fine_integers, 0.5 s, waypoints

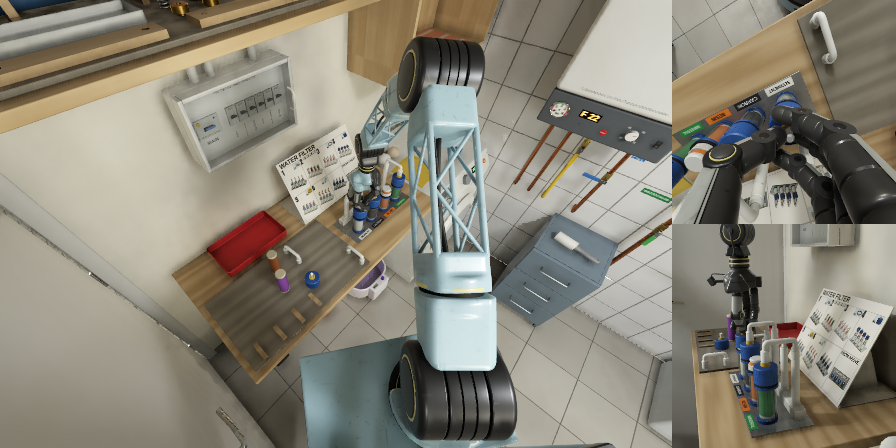R 774 -67 185, 0 1 -100, -12 99 1, 6, tips 0 -8 174, 30 -6 173, 0 21 179, -30 -5 173. Camera 14 188 1045, 61 -12 -78, -19 -98 0
77448,-6663,18480,1841,-31340,-102,557,0,-832,17420,3035,-621,17272,0,2056,17852,-3034,-495,17284

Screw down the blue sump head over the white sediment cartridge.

76992,-6321,18455,-15014,-27565,72,0,0,953,16447,3034,-634,17274,0,50,17153,-3034,-443,17299
